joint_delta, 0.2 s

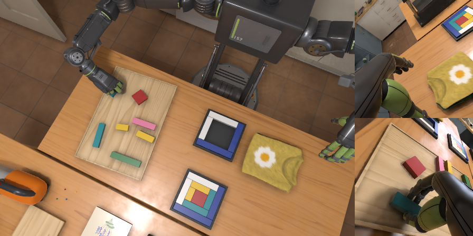R joints 76 72 -81 65 128 -86 -93, 439 -457 28, 0 5 -100, 13 99 5, 21, tips 15 28 124, 24 64 126, 6 64 126, -10 42 56, -21 41 52. L joints 4 114 27 119 105 -74 39, 384 328 292, 0 0 -100, -100 0 0, 96, tips 15 12 123, 21 -106 124, 4 -106 125, -13 -107 122, -28 -104 102. Torso joints 370. Base. Camera 692 -32 1014, -24 -12 -96, -41 91 -1

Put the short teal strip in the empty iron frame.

R504500502500498495504485t501512497i499494498m500494498r499501499l500501499
